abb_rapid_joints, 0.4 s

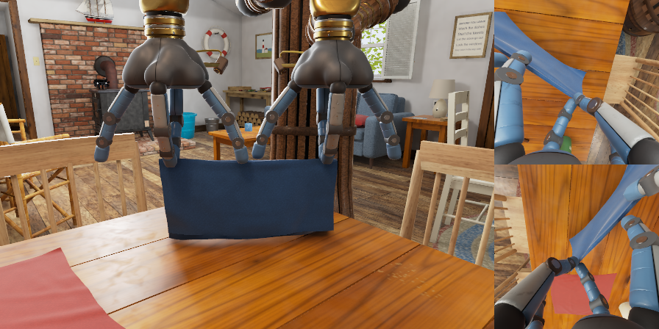R joints -18 83 93 44 -87 -83 -32, 906 -289 924, -1 -1 -100, 99 10 -1, 0, tips 0 -8 180, 115 0 177, 0 10 179, -116 0 177. L joints -37 66 48 49 -43 -101 8, 849 -34 924, 0 0 -100, -99 -10 0, 0, tips 0 5 181, 116 0 177, 0 -12 180, -116 0 177. Torso joints 342. Camera 1446 -97 1051, -96 -12 -25, -12 99 0
T_ROB_R: MoveAbsJ [-18.2,83.1,92.7,44.1,-87.4,-83.0,-32.0], vmax, fine, tool0;
T_ROB_R: g_MoveTo 0.0;
T_ROB_R: Set_thumb [0.0,-7.7,179.6];
T_ROB_R: Set_index [115.3,0.0,176.8];
T_ROB_R: Set_middle [0.3,9.8,179.5];
T_ROB_R: Set_ring [-115.7,0.1,177.0];
T_ROB_L: MoveAbsJ [-37.1,65.5,47.5,49.3,-43.1,-101.1,8.2], vmax, fine, tool0;
T_ROB_L: g_MoveTo 0.0;
T_ROB_L: Set_thumb [0.0,4.6,180.5];
T_ROB_L: Set_index [115.9,0.0,176.6];
T_ROB_L: Set_middle [0.3,-11.9,179.9];
T_ROB_L: Set_ring [-115.9,0.0,176.6];
Set_torso [342.4];

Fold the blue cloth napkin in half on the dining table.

T_ROB_R: MoveAbsJ [-23.9,83.7,94.6,57.7,-84.9,-80.7,-40.5], vmax, fine, tool0;
T_ROB_R: Set_thumb [0.0,15.0,164.6];
T_ROB_R: Set_index [116.1,0.0,176.9];
T_ROB_R: Set_middle [0.3,-21.9,156.7];
T_ROB_R: Set_ring [-116.2,0.1,177.0];
T_ROB_L: MoveAbsJ [-42.8,61.7,48.8,60.2,-44.2,-102.2,5.8], vmax, fine, tool0;
T_ROB_L: Set_thumb [0.0,-19.9,164.7];
T_ROB_L: Set_index [116.1,0.0,176.2];
T_ROB_L: Set_middle [0.3,20.7,156.2];
T_ROB_L: Set_ring [-116.1,0.0,176.2];
